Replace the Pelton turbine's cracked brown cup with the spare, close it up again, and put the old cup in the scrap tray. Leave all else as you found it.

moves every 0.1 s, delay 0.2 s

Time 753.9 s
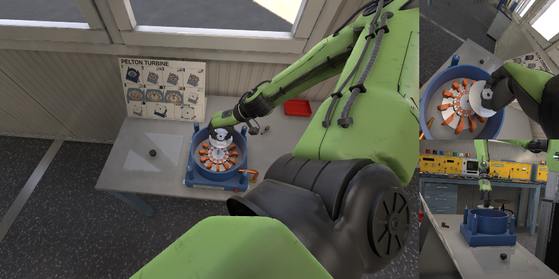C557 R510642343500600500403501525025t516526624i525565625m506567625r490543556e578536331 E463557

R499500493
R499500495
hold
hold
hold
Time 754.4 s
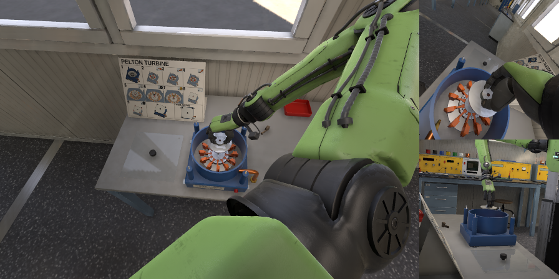C557 R509642340500600500403500524025t516526624i525565625m506567625r490543556e579536330 E463557

R500502500
R500508500e500509500
R499517500e500516500
R499523500e500522500
R499523500e500523500
R499518500t501521494i498489497m499490497e500519500
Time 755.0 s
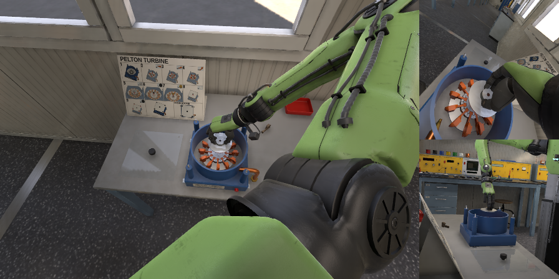C557 R510642340500600500403501524025t516526624i525565625m506567625r490543556e579536330 E463557

R499510500
hold
hold
R499498499
hold
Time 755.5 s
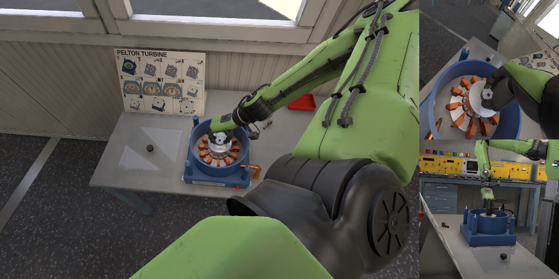C557 R509642340500600500403501524025t516526624i525565626m506567625r490543556e579536330 E463557

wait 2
R500501500
R500505500e500506500
R500509500e500510500
R499508500
hold
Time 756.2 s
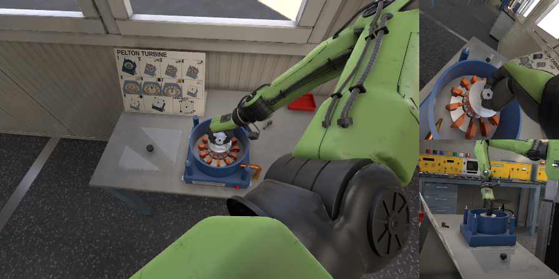C557 R509642339500600500403500524025t516526624i525565626m506567625r490543556e579537330 E463557

hold
hold
R500502499
R500509500e501510500
R500517500e501517500
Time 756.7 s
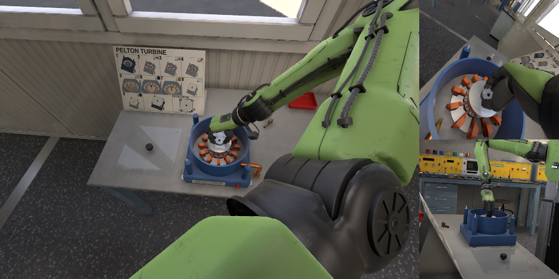C557 R509642340500600500403501524025t516526624i525565626m506567625r490543556e579536331 E463557

R500521500e500521500
R500519500e500519500
R500512500
hold
R500500500t500519494i498489497m500490496
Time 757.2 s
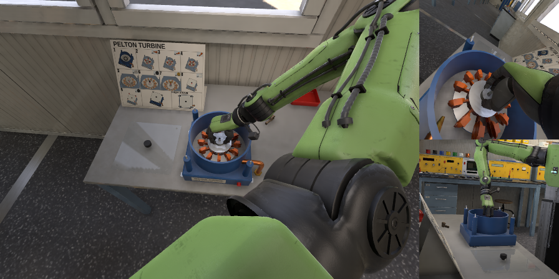C557 R509642339500600500403500524025t516526624i525565626m506567625r490543556e579536330 E463557

hold
hold
Rt502519494
Rt501510497i499495498m500495498
Rt501500500i500501500m500499500
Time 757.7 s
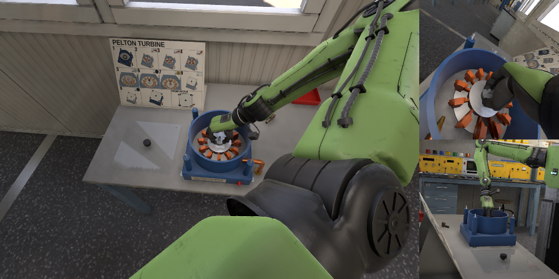C557 R509642339500600500403500524019t515530624i524561625m506565625r490543556e579536331 E463557

Rt500498500i500502500m500502500
Rt500497500i500503500m500503500
Rt500497500i500503500m500505500
Rt500493500i500511500m500508500r500499502
Rt500490500i500517500m500510500r500499505
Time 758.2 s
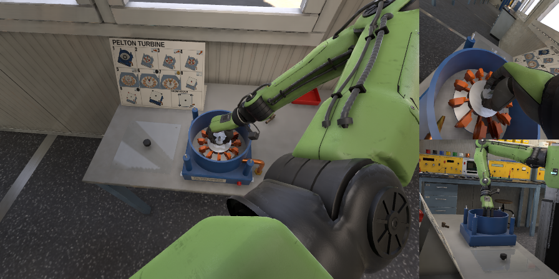C557 R509642339500600500403500524025t515527624i524564625m506568625r490543556e579536331 E463557

Ri499517499r500499505
Ri499512499m501506500r500499505
Ri500501500r500499505
Rt500499501i500496501r500499504
Ri500495501r500499503
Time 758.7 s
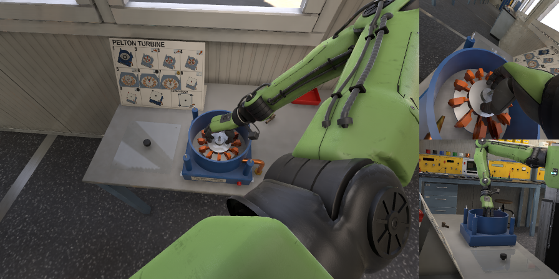C557 R509642339500600500403500524050t515517624i523584624m506579625r490542562e579536331 E463557

hold
Ri500498500m500499500
Rt500499500
R500498500
R500492500m500499500e501493499
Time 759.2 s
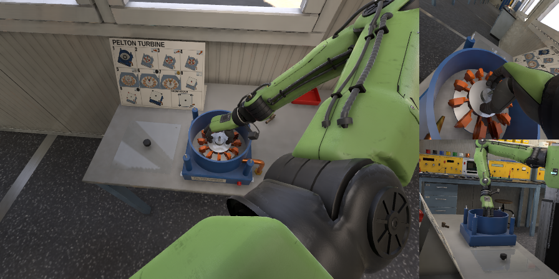C557 R509642339501600500403501524048t515516625i524578625m506579625r490540566e578536331 E463557

R500484500e501485499
R500476499e500479500
R500471499e500476500
R501472500e500476500
R502474500e500477500
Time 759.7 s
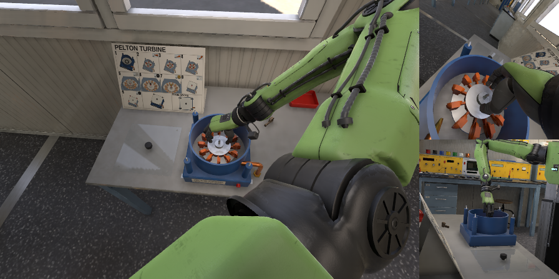C557 R508641339500600500403500524048t515515625i524578625m506578625r490540566e578535331 E463557

R503474499e500478500
R503477499e501479500
R503483499e502483499
hold
R500499500
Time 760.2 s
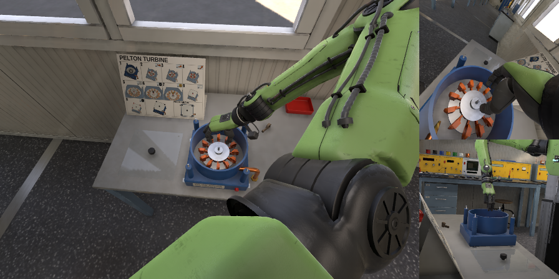C557 R509642339500600500403500524048t515515625i524578625m506578625r490540566e579536331 E463557

hold
hold
hold
R500500501499499500500t500501500
R502500503498498500500t500507499i500497500m500497500r500500499
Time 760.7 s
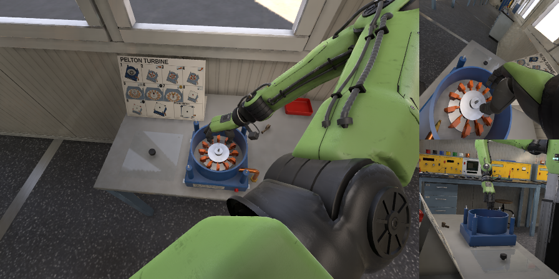C557 R509642339500600500403501524048t515515625i524578625m506578625r490540566e579536331 E463557

R503501505497497501500t500502500i500498500m500498500r500500501
R503501507496496501500t500508499i500496500m500496500r500500499
R506500510494495501500t500498500i501500500m500500501r500500501
R509499512493494502500t500498500i500501500
R512498512492494502500m500501500
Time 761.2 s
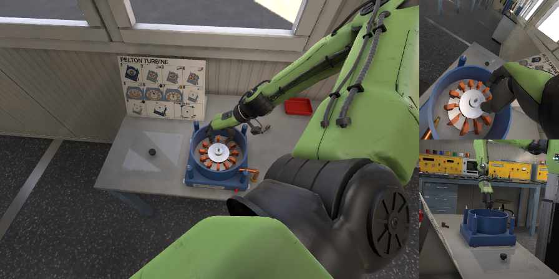C557 R511642342499600493402501518039t515521624i524575625m506575625r490540565e577535332 E463557

R515498512491494502500
R517496512491493501500
R519495511491494501500
R523495510491495501500
R528496508491495502500
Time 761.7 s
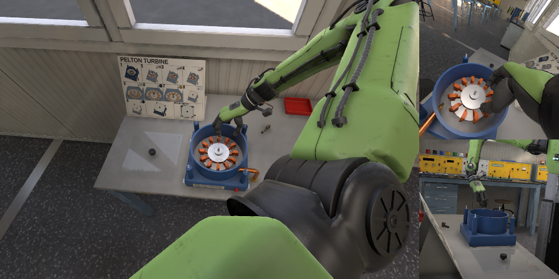C557 R519640348498597477400499506044t515518624i524576625m506576625r490540566e575535333 E463557

R533496506491496502500
R537498505491498502500
R538502503492500501500
R538505500494502501500
R538509497497504501500
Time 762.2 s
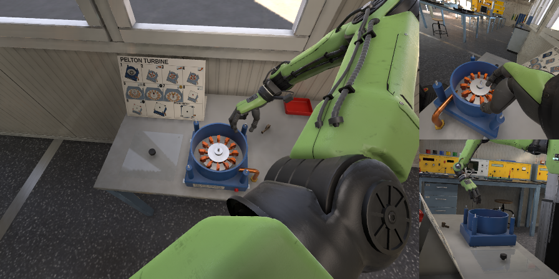C557 R537639350495592462400495502044t515518624i524576625m506576625r490540566e578539331 E463557

R537512495498505501500
R535514495500506500500
R534516496502507499500
R533518495503509499500
R533519494504510498500
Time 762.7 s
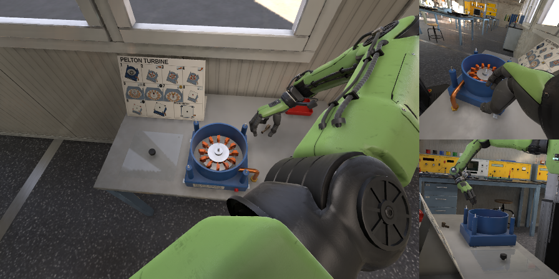C557 R556645348490592461401494512044t515518624i524576625m506576625r490540566e587547325 E463557

R532521494505510497500
R530522495506510497500
R528523494507511496500
R528523494508512496500
R528524494508512495500
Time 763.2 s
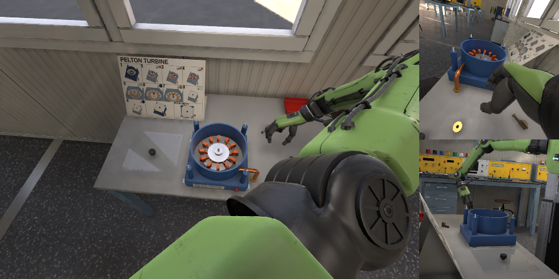C557 R572656345487595472405496530044t515518624i524576625m506576625r490540566e597554314 E463557

R528525494508513495500
R527526495508514494500
R526526495508514494500
R523525496508513494500
R520523496507512494500
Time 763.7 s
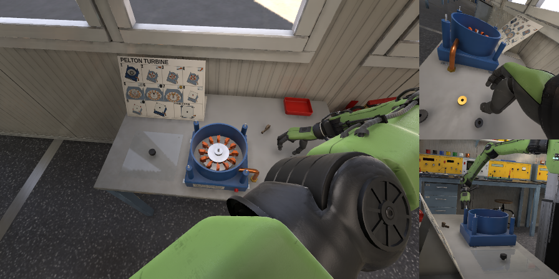C557 R587670343492599489415499552044t515518624i524576625m506576625r490540566e605563300 E463557

R516519498505511495500
R512515499504509496500
R508511500503506497500
R505507500502504498500
R502504500
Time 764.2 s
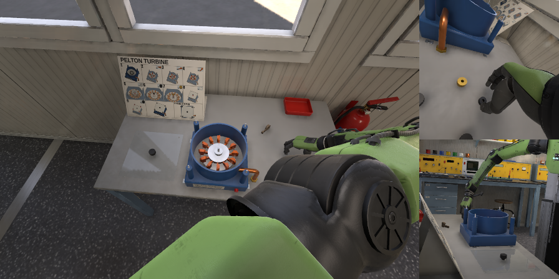C557 R595679343499600499425500567044t515518624i524576625m506576625r490540566e607571291 E463557

hold
R500500500
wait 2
R500505500e500504501
R500512500e500511501
R500516500e500516501
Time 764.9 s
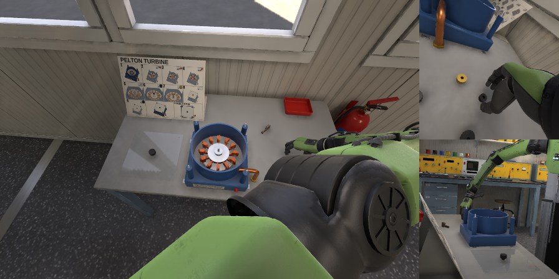C557 R596680342500600500427500568044t515518624i524576625m506576625r490540566e607572290 E463557

R500514501e500513501
hold
hold
hold
hold
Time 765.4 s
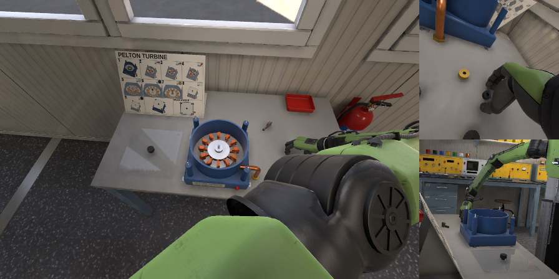C557 R596680343500600500426500568044t515517624i524576625m506576625r490540566e607572290 E463557

hold
Rt500505500i500495500m500495500
hold
Rt500505500i500495500m500495500
Rt500504500i500495500m500495500
Rt500504500i500495500m500495500
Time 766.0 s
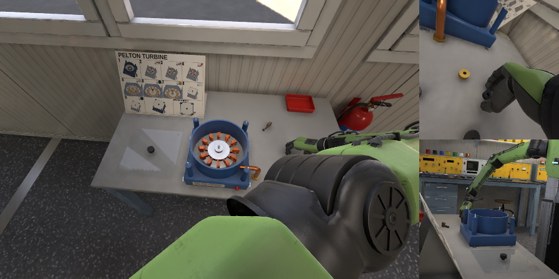C557 R596680343500600500426500568035t515522624i524571625m506571625r490540566e607572290 E463557

Rt500504500i500495500m500495500
Rt500504500i500495500m500495500
Rt500504500i500495500m500495500
Rt499504500i500495500m500495500
Rt499505500i500495500m500495500
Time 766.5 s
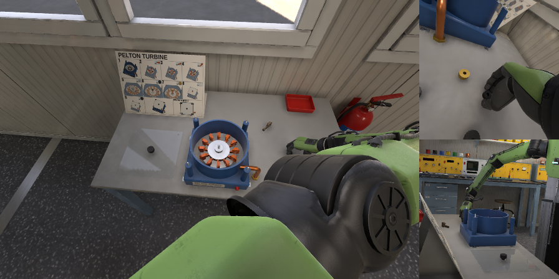C557 R596680343500600500426500568022t516527624i524564625m506563625r490540566e607572290 E463557

Rt500505500i500495500m500495500
Rt500500499i500494500m500500499
Rt500505499i500498499m500498499
Rt501511497i499497498m500496498r500500498
Rt502517495i499495497m499493497r500500497
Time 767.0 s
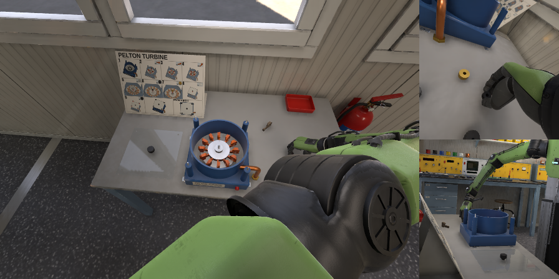C557 R596680343500600500426500568017t515528625i524558626m506560625r490540566e607572290 E463557

Rt502515496
Rr500500497
R499498500i498492498r500500497
R500492500e500491500
R500485500r500500497e500485500
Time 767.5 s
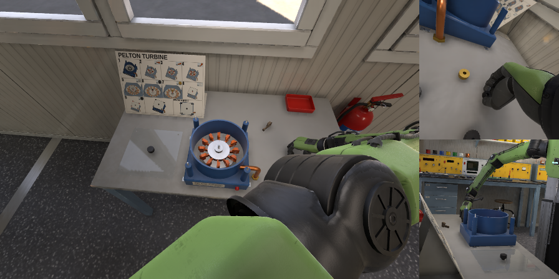C557 R596680343500600500426500568013t515531624i524560625m506559625r490541562e607572290 E463557

R500483499t501513496i498492497e500483500
R499488499
Rr500501497
hold
hold
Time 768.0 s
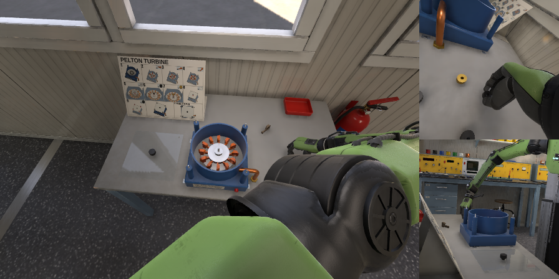C557 R596680343500600500426500568013t515531624i524560625m506559625r490541558e607572290 E463557

Rr500501499
hold
R499499500500499500500
R498498500500498500500
R495495501499495500500
R491491503498492501500
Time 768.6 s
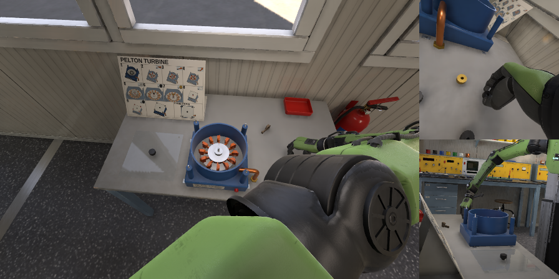C557 R595680343500600500426500567013t515531624i524560625m506559625r490542556e607571290 E463557

R487487504498489501500
R484484504498487502500
R479481505497485503500
R475479505496484504500
R472478506496484505500
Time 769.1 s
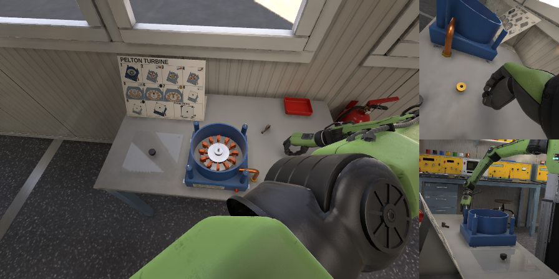C557 R588673344497600496413500550013t515531624i524560625m506559625r490542556e605565299 E463557

R471477507496484505500
R470477507496484505500
R469476507496484505500
R468476506496485505500
R468477505496486505500
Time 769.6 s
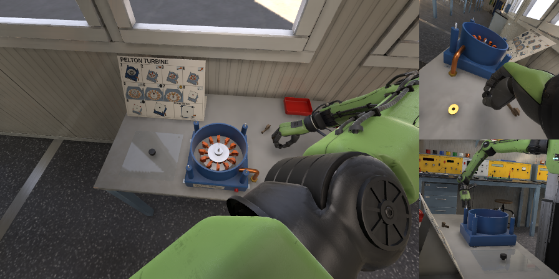C557 R572661348491599487403494523013t515531624i524560625m506559625r490542556e598556312 E463557

R469477505496487504500
R469476505496488504500
R467476504496488504500
R466476504497489503500
R466478503497490502500
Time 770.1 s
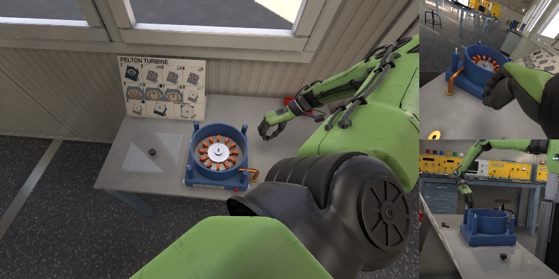C557 R556648350488597477401487499013t515531624i524560625m506559625r490542556e589548323 E463557

R466480501498492502500
R464483500499494501500
R463487498501496500500
R462492496502498498500
R462496494503502497500
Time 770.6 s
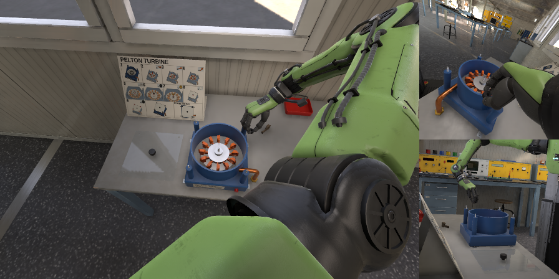C557 R537639350490596473402486486013t515531624i524560625m506559625r490542556e580540330 E463557

R464500492505505497500
R467503491506507497500i498491497r500501500
R472504490506509497500
R476505490506510497500
R481506489507510497500
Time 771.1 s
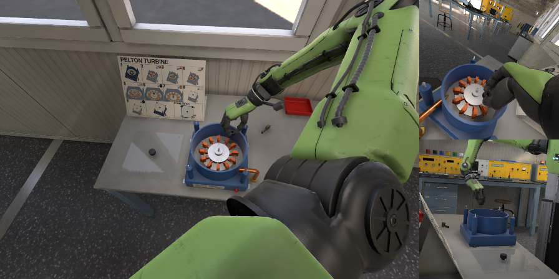C557 R519639347494598482400493494013t515531624i523560625m505559625r490543556e576535332 E463557

R484505489507511497500
R486503490506511497500
R488502490506511498500
R491501491505510498500
R494500492504508498500
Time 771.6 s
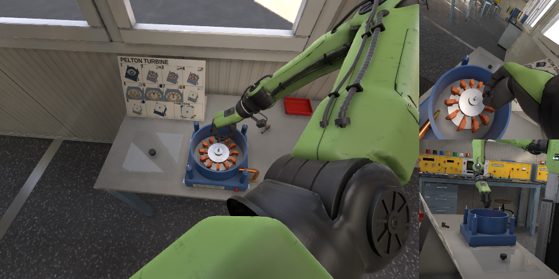C557 R511642342498600494401499513013t515531624i523560625m505559625r490543556e577535331 E463557

R497499494503506499500
R498500495502505499500
R500500497
R500500498501501500500
hold
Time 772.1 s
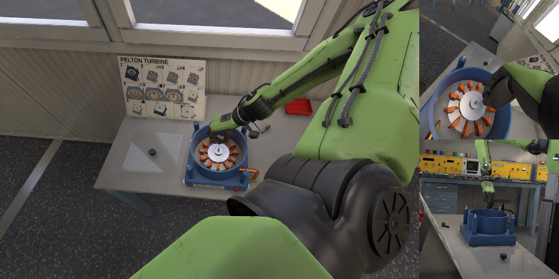C557 R509642339500600499403500524013t515531624i523560625m505559625r490543556e578536331 E463557

hold
hold
R499502500
R499509500e498508501
R500517500e498516501
R500522500e499520501
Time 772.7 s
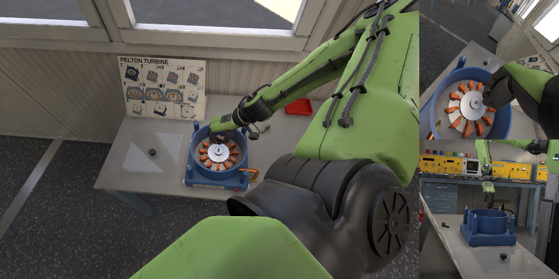C557 R509642339500600500403500524013t515531624i523560625m505559625r490543556e579537330 E463557

R500521500e499521501
R499515500e499515501
R499507500
hold
hold
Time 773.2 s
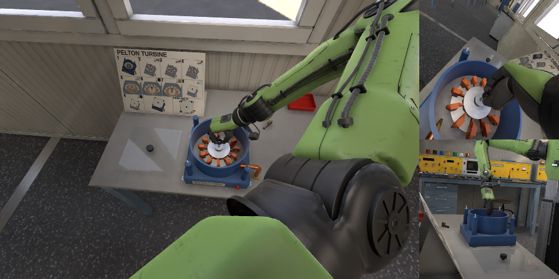C557 R509642339500600500403500524013t515531624i523560625m505559625r490543556e579536330 E463557

hold
Rt501512497m501494498
hold
R501500500
hold
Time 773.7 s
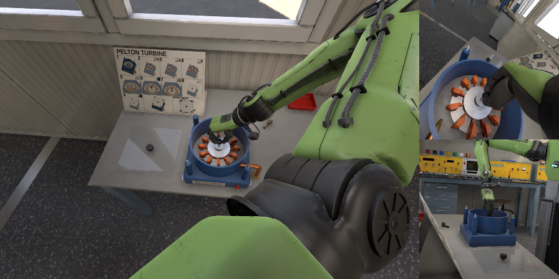C557 R509642339500600500403500524013t515531624i523559625m506559625r490543556e579536330 E463557

hold
R500501500
hold
hold
R500500500
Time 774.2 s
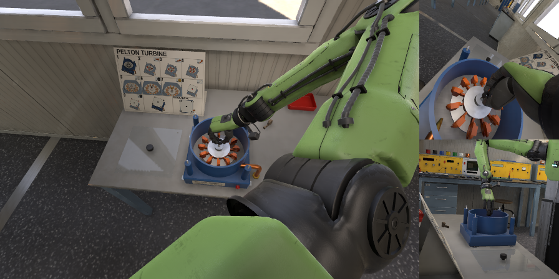C557 R509642339500600500403500524013t514530624i523559625m507558625r490543556e579536330 E463557

R500503500
R500506500e498505501
R500507500
hold
hold
Rt502515496m500497499
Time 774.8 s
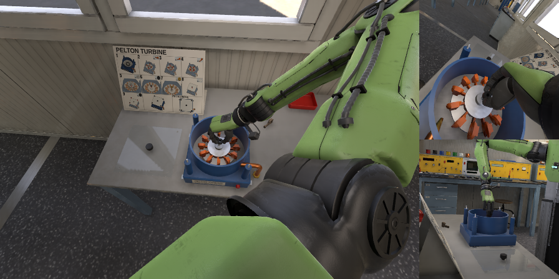C557 R509642340500600500403500524013t514529625i523558625m507557624r490543556e579536331 E463557

hold
hold
hold
R500504500
R500505500
hold
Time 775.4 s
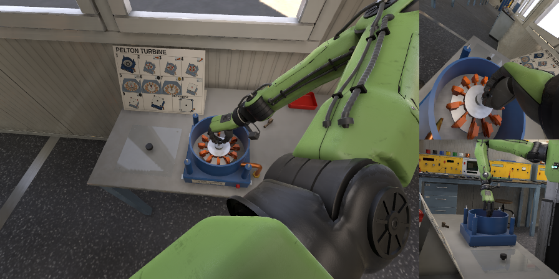C557 R509642340500600500403500524013t514529625i523558625m507557624r490543556e579536331 E463557

hold
Rt503514496m499495498
hold
hold
hold
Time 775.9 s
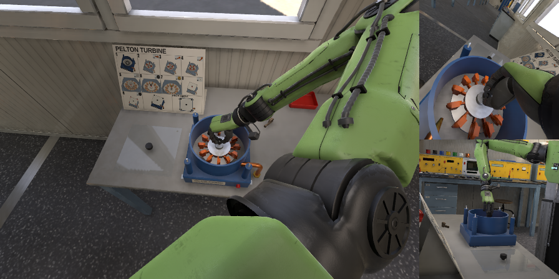C557 R509642340500600500403500524013t515531624i523559625m506559625r490543556e579536330 E463557

R500504500e499503501
R500510500e499509501
R500514500e499513501
R500511500
hold
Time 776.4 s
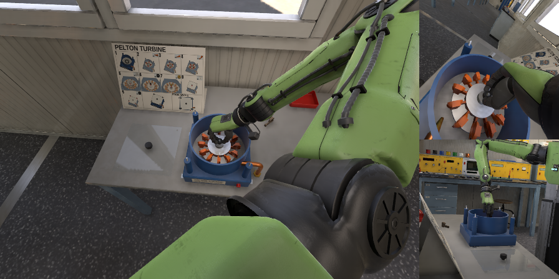C557 R509642340500600500403500524013t515531624i523559625m506559625r490543556e579536330 E463557

hold
hold
hold
Rt501510497i499494498m500496498
Rt500503499i500498499m500499499
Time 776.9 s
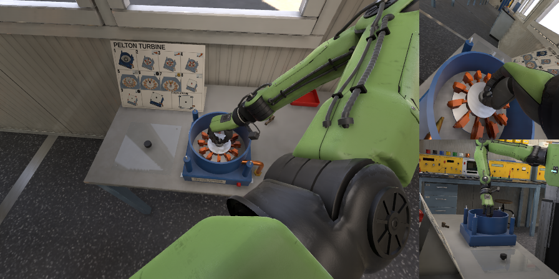C557 R509642340500600500403500524013t515531624i523559625m506558625r490543556e579536330 E463557

Rt500499500i500501500m500501500
Rt500498500i500502500m500502500
R501500500t501497500i500504500m500503500
Rt501496500i500505500m500504500
Rt500489500i500515500m500515500r500498504
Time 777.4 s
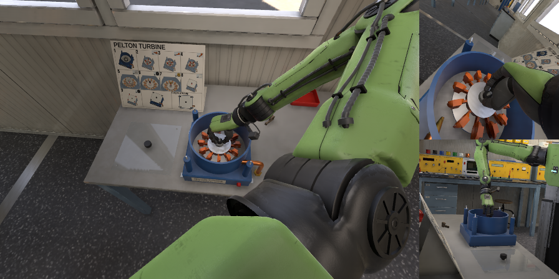C557 R509642340500600500403500524018t515528624i523561625m506561625r490543556e579536330 E463557

Ri500515500m500515500r500499505
Ri500510500m500514500r500499505
Rm500505500r500499505
Rm500500501r500499505
Rm500498500r500499504
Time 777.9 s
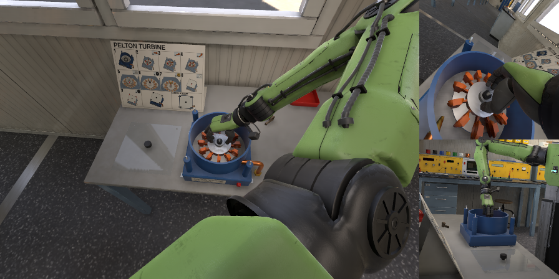C557 R509642340500600500403500524045t515518624i523576625m506578625r490541562e579536330 E463557

hold
hold
R500498500
R500492500e499491501
R500483500e498483501
R500476499e499477501
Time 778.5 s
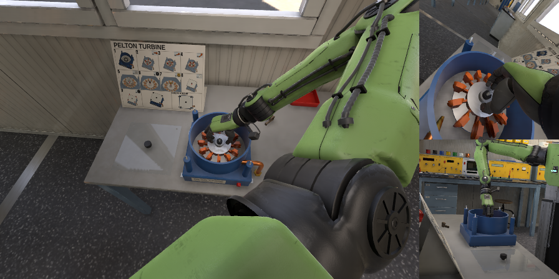C557 R509642340500600500403500524044t515517624i523576625m506576625r490540566e579536330 E463557

R500472499e499475501
R501471499e498475501
R502473500e499476501
R503478499e500478500
R503486499e501485500
